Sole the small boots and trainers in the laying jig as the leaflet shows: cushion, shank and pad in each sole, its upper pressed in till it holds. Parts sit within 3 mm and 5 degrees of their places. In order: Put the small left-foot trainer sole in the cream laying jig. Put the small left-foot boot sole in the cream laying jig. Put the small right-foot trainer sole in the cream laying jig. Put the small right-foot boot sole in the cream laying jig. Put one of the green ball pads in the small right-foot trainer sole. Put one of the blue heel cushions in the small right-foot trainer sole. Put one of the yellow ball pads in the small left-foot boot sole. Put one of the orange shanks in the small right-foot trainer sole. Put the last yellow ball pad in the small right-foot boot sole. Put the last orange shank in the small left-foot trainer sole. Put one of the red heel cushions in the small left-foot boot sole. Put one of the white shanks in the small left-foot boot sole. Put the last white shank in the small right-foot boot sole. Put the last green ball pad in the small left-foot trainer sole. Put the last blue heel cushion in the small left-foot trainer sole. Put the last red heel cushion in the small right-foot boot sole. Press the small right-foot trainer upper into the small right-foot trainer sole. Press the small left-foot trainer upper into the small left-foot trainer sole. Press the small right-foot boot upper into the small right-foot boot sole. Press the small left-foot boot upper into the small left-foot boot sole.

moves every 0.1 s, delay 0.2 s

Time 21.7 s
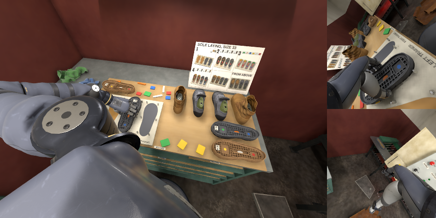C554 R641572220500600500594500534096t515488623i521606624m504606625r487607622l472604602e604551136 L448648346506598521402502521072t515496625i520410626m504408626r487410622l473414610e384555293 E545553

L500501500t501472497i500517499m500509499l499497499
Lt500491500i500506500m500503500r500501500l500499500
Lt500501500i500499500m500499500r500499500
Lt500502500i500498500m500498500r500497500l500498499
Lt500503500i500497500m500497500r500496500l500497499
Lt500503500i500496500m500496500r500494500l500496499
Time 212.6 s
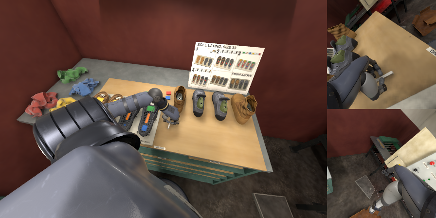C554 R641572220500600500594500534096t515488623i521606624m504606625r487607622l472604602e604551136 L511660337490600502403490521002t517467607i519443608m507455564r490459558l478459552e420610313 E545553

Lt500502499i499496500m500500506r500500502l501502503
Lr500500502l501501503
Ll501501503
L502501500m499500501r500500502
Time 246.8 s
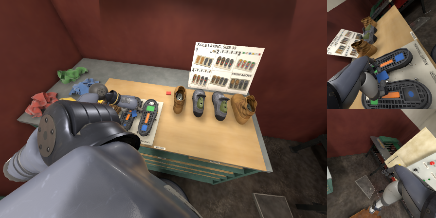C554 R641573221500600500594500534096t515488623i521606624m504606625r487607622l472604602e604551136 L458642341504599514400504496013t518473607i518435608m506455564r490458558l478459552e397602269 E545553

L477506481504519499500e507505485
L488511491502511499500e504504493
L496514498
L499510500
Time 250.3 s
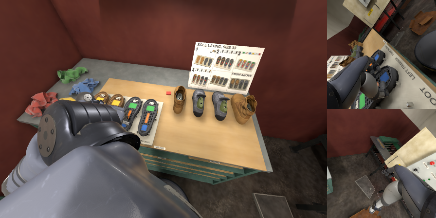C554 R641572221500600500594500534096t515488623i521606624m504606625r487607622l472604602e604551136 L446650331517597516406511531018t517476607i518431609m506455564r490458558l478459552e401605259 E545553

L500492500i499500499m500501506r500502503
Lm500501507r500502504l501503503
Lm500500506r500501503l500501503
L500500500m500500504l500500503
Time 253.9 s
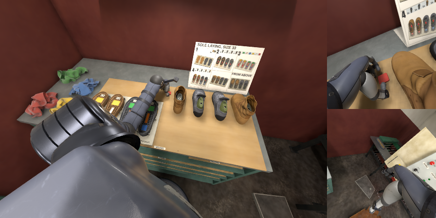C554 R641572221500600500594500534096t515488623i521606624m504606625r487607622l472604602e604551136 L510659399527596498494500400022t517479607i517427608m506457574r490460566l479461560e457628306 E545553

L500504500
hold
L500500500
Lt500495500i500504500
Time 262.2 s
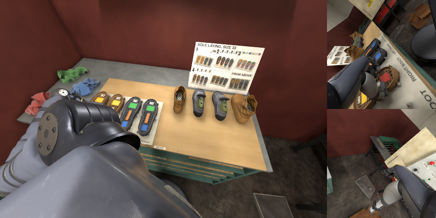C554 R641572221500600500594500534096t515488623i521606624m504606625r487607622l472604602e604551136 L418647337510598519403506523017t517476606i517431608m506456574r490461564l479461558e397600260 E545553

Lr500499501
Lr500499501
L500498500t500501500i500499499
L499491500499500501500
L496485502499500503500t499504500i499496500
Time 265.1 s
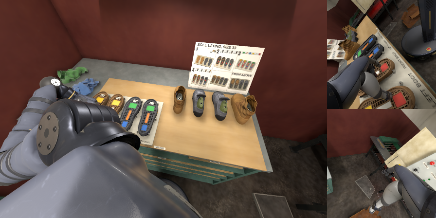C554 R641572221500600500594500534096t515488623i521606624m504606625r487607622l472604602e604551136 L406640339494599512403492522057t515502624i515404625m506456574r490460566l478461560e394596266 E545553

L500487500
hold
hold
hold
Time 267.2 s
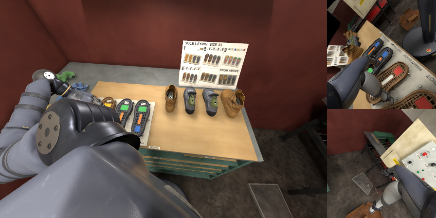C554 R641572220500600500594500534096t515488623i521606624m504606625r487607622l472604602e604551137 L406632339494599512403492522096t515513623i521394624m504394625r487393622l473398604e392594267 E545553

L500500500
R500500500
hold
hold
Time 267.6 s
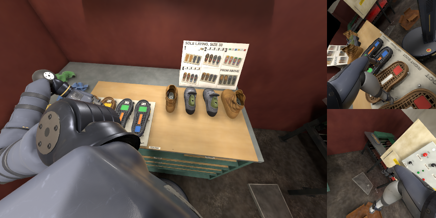C554 R641572220500600500594500534096t515488623i521606624m504606625r487607622l472604602e604551136 L406633339494599512403492522096t515513623i521394624m504394625r487393622l473399604e392594266 E545553

hold
L502490500
L508480500
L524481500499500500500
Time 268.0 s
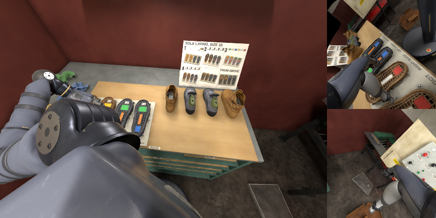C554 R641572220500600500594500534096t515488623i521606624m504606625r487607622l472604602e605551136 L406631339494599512403492522096t515513623i521394624m504394625r487393622l473399604e392593266 E545553

L540487500498499500500t500499500i500501500r500501500l499497499
L549493500497499500500
L552498501497499499500m500501500
L553499501497499499500
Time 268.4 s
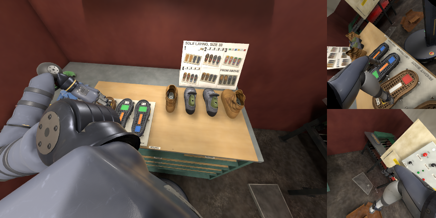C554 R641572221500600500594500534096t515488623i521606624m504606625r487607622l472604602e604551137 L421625339494599509403492521096t516511623i521395624m504394625r487394622l472397603e392594269 E545553

L553498500498499499500t500499500r500501500
L554498499498499499500l500501500
L555498500497499499500i500501501
L555499501497499499500l500501501
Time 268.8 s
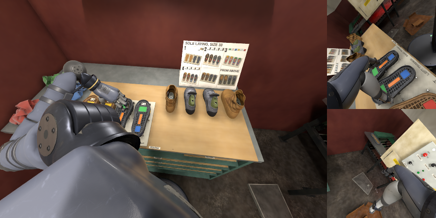C554 R641572220500600500594500534096t515488623i521606624m504606625r487607622l472604602e604551136 L442624339494600506402493520096t515511623i521395624m504395625r487395622l472396602e393596274 E545553

L555501502498499499500t500500501m500501500
L555500504498498499500e506494540
L554499506498498499500m500501500r500501500
L553500508497499499500
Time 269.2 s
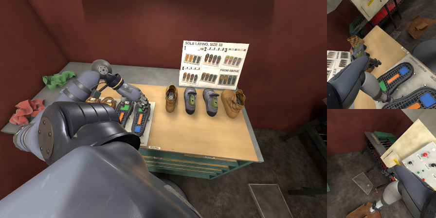C554 R641572221500600500594500534096t515488623i521606624m504606625r487607622l472604602e604551136 L467624339494600502402494519096t515511623i521396625m504395625r488395622l472397603e395597288 E545553

L552501510497499498500t500499500i500501500m500501500
L550501511498499498500
L548500511498499498500m500501500
L543499511
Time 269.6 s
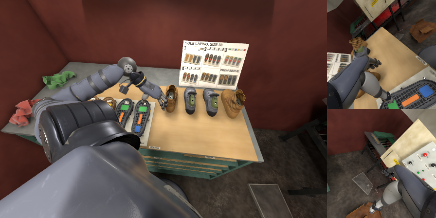C554 R641572220500600500594500534096t515488623i521606624m504606625r487607622l472604602e604551136 L490624342495600497402495518096t515510624i521397625m504396625r488396622l472397603e401590311 E545553

L536498512499499499500e526497529
L534498512499498499500t500499500m500501500r500501500l500501500e534523518
L540498514498498499500e544535515
L546497519498499499500t500499501i500501501e553531517
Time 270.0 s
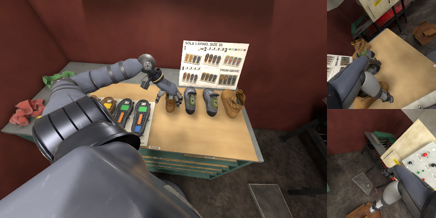C554 R641572221500600500594500534096t515488623i521606624m504606625r487607622l472604602e604551136 L510623347495600494401496516096t515509624i521397625m504397625r488396622l472398604e416587330 E545553

L549497522498499499500l501502501
L550497522498499499500r500501500
L550497522499499499500
L550498522499499499500m500501500l500499500
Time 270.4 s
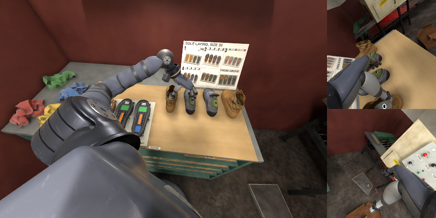C554 R641573220500600500594500534096t515488623i521606624m504606625r487607622l472604602e604551136 L531622356496599490401497515095t515508624i521398625m504398625r488397622l472400604e440598338 E545553

L550499523498499499500
L550499523498499499500t500499500i500501500m500501500r500501500l499497499
L549498522499499499500l499500500
L548498521499498499500m500501500l500501500
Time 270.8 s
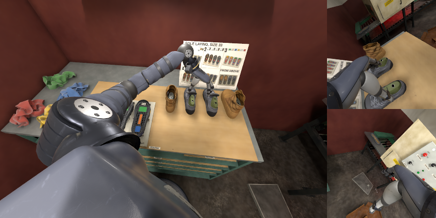C554 R641572220500600500594500534096t515488623i521606624m504606625r487607622l472604602e604551136 L551622365496599486401498514095t515508624i521398626m504398625r488398622l472399604e460598341 E545553

L546502521499498499500
L542509520499499499500
L528515514499499499500
L512520507
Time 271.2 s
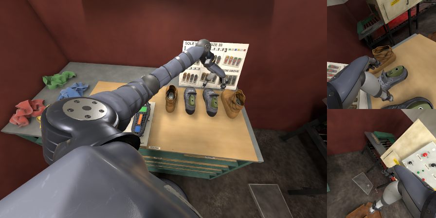C554 R641572221500600500594500534096t515488623i521606624m504606625r487607622l472604602e604551136 L572622373497599483401499512093t515507624i521399626m504399625r488399622l473403606e485591343 E545553

L501516503
L498507502
hold
hold
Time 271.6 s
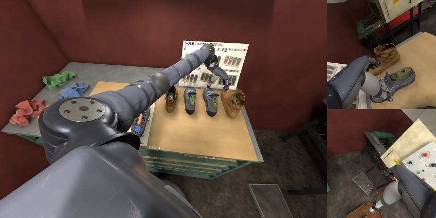C554 R641572220500600500594500534096t515488623i521606624m504606625r487607622l472604602e604551136 L578628376498598483401500512093t515507624i521399626m504399625r488399622l473403606e495587340 E545553

hold
hold
L500507500
L501515501t500499500r500501500l499497499
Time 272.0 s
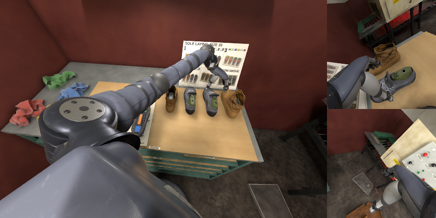C554 R641573221500600500594500534096t515488623i521606624m504606625r487607622l472604602e604551136 L578628376498598483401500511093t515507624i521399626m504399625r488399622l473403606e495588341 E545553

L502524500i500501500m500501500
L503530499t500496500i500504500m500504500r500504500l499500500
L502534497t500495501i500502500m500502500l500502501
L501532495t500487502i500505501m500504500r500504500l500503501
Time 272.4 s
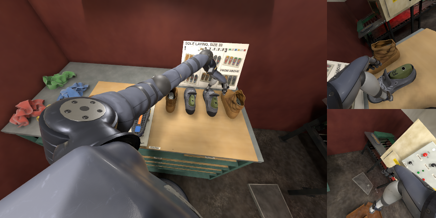C554 R641572220500600500594500534096t515488623i521606624m504606625r487607622l472604602e604551136 L579636376498598483401500511091t516506624i521400626m504400625r488400622l472401605e496589339 E545553

L500525496t499499500i501500500m500501500
L499516498t500492500i500505500m500503500
L500508499t500504498i500500499
Lt500498500i500501500m500503500
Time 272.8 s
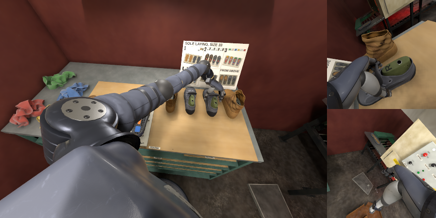C554 R641572220500600500594500534096t515488623i521606624m504606625r487607622l472604602e604551136 L579649375498598483401500511079t515498625i521405626m504404625r488404622l472404606e499592336 E545553

L500500500t500505499m500501500
Lt500497500i500504500m500504500r500504500l501512503
Lm500505500r500505500l501514503
Lt500496500m500505500r500505500
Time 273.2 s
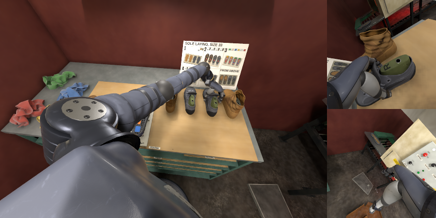C554 R641572221500600500594500534096t515488623i521606624m504606625r487607622l472604602e604551136 L579650375498598483401500511077t515498625i521407626m504407625r488405622l472407607e499592336 E545553

Lt500496500i500504500m500505500r500505500l500506500
Lt500496500i500504500m500505500r500505500l500501500
Lt500501500i500504500m499500500r500505500
Li500504500m500499500r500499500l500499500
Li500504500r500499500
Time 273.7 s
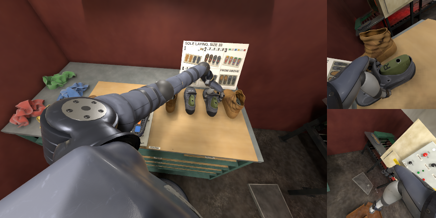C554 R641573221500600500594500534096t515488623i521606624m504606625r487607622l472604602e604551136 L579650375498598483401500512067t515495625i521413626m504412625r488411622l473418609e499592336 E545553

Li500499500
Lt500487500i500506500m500504500r500501500l500499500
Lt501473497i500513499m500508499r500503500
Lt502463494i500519498m500511499r500505500
Lr500506500
Lt502464493i499521497m500513498l500503501
L500498500
L500493500i499521497
L500486500l500501500
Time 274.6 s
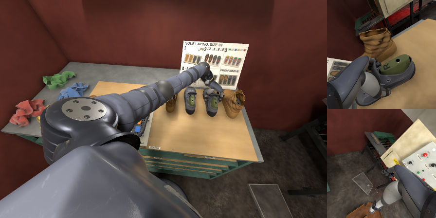C554 R641573220500600500594500534096t515488623i521606624m504606625r487607622l472604602e604551136 L579650374498598483401500512063t516492625i521415625m504413625r487412622l473417609e499592336 E545553

L500480500
L500480500
L500485500
hold
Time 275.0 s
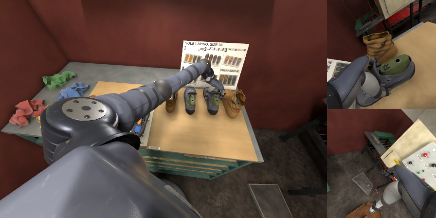C554 R641572220500600500594500534096t515488623i521606624m504606625r487607622l472604602e604551136 L579645374498598483401500511063t516492625i521416625m504413625r487412622l472418609e497592336 E545553

Lt500463492r501506500
hold
hold
hold
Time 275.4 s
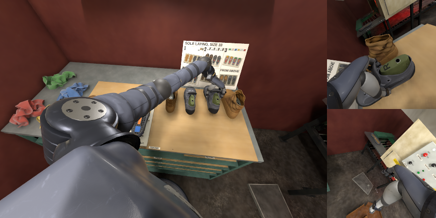C554 R641572220500600500594500534096t515488623i521606624m504606625r487607622l472604602e604551136 L579643375498598483401500511063t516492625i521416625m504413625r488412622l472418609e497592337 E545553

L500497499
hold
hold
hold
L500487499
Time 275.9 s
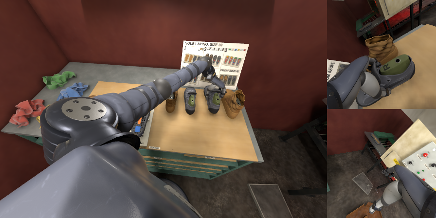C554 R641573220500600500594500534096t515488623i521606624m504606625r487607622l472604602e604551136 L579643374498598483401500511063t516492625i521416625m504413625r488412622l472418609e497592337 E545553

L500474499
L498461500
L494453499
L488449497e483490513
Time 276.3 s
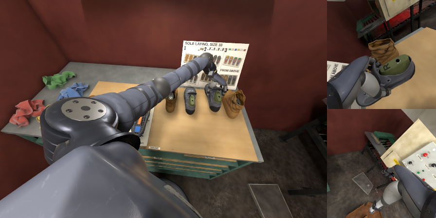C554 R641573220500600500594500534096t515488623i521606624m504606625r487607622l472604602e604551136 L579633374498598483401500511063t516492625i521416625m504413625r488412622l472418609e495590339 E545553

L481451494
L471456490
L463461486
L457471485
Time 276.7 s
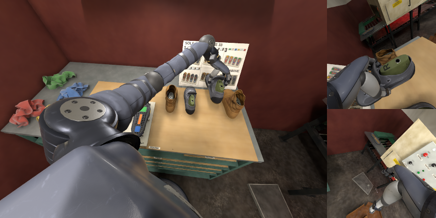C554 R641572220500600500594500534096t515488623i521606624m504606625r487607622l472604602e604551136 L572614373498599483401500511063t516492625i521416625m504413625r488412622l472418609e488588343 E545553

L453480484
L449488484t499463493r500505500l500501500
L448494484500501501500
L447497484
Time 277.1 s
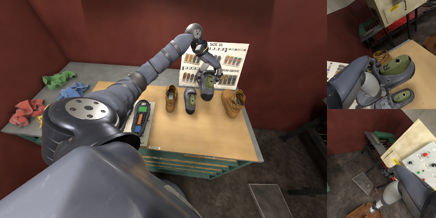C554 R641572220500600500594500534096t515488623i521606624m504606625r487607622l472604602e604551136 L550603365498599484401500511062t515492625i521416625m504413625r488412622l472418609e465591345 E545553

L447498484
L448498485
L448498485
L448498485
